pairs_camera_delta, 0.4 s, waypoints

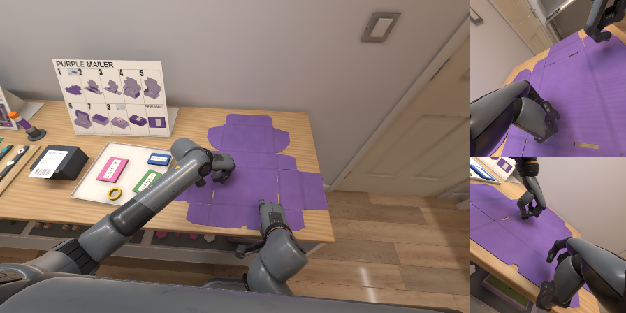R 92 205 619, 1 52 86, 7 -85 51, 23, tips 17 19 108, 26 73 109, 6 44 75, -13 40 67. L -36 78 746, 0 59 81, -90 36 -26, 0, tips 34 -48 86, 23 -36 119, 6 -44 75, -13 -40 67. Base. Camera 1483, 0 -59 -81

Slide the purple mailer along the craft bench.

R: grip=+1 thumb thumb_x=+0 thumb_y=+0 thumb_z=+0 index index_x=+0 index_y=+0 index_z=+0 middle middle_x=+0 middle_y=-1 middle_z=+0 ring ring_x=+0 ring_y=+0 ring_z=+1 | L: position x=+0 y=+3 z=+3 thumb thumb_x=-10 thumb_y=+2 thumb_z=-5 index index_x=+1 index_y=-13 index_z=+5 middle middle_x=+0 middle_y=+0 middle_z=+0 ring ring_x=+0 ring_y=+0 ring_z=+0
